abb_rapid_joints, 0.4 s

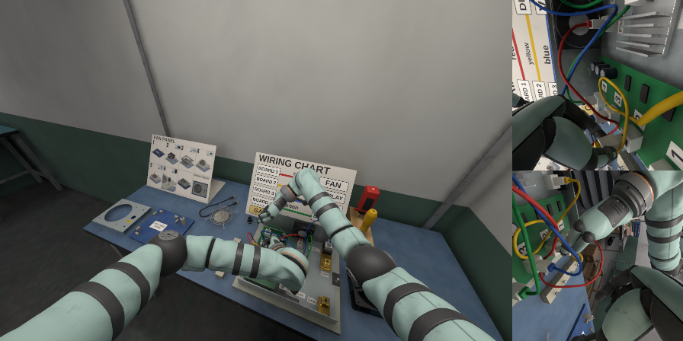R joints 59 10 -13 50 119 -118 -99, 551 -4 151, 31 61 -73, -88 47 2, 34, tips 12 7 104, 13 71 105, 5 36 62. L joints 69 10 -85 88 62 -130 102, 459 -1 78, 23 65 -72, -93 36 3, 4, tips 14 -27 104, 14 -50 105, 5 -38 53. Torso joints 296. Base. Camera 124 2 643, 82 3 -57, 3 -100 0
T_ROB_R: MoveAbsJ [59.1,10.1,-12.8,49.8,118.9,-117.9,-99.4], vmax, fine, tool0;
T_ROB_R: g_MoveTo 33.8;
T_ROB_R: Set_thumb [12.2,7.2,104.2];
T_ROB_R: Set_index [12.7,70.8,105.2];
T_ROB_R: Set_middle [5.2,36.3,61.9];
T_ROB_L: MoveAbsJ [68.8,10.5,-85.4,87.7,61.8,-129.6,102.3], vmax, fine, tool0;
T_ROB_L: g_MoveTo 4.2;
T_ROB_L: Set_thumb [14.5,-27.3,104.0];
T_ROB_L: Set_index [14.1,-50.5,104.7];
T_ROB_L: Set_middle [5.4,-37.7,52.7];
Set_torso [295.8];
Set_base [0.0,0.0,0.0];

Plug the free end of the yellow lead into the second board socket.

T_ROB_R: MoveAbsJ [59.2,10.1,-12.7,49.7,118.9,-117.9,-99.4], vmax, fine, tool0;
T_ROB_R: g_MoveTo 33.9;
T_ROB_R: Set_thumb [12.2,7.0,104.2];
T_ROB_R: Set_index [12.7,71.0,105.2];
T_ROB_R: Set_middle [5.2,36.1,61.4];
T_ROB_L: MoveAbsJ [68.6,10.2,-85.8,87.1,61.3,-128.9,102.1], vmax, fine, tool0;
T_ROB_L: g_MoveTo 0.0;
T_ROB_L: Set_thumb [15.9,-41.5,99.3];
T_ROB_L: Set_index [15.5,-36.0,99.1];
Set_base [0.0,0.1,0.0];
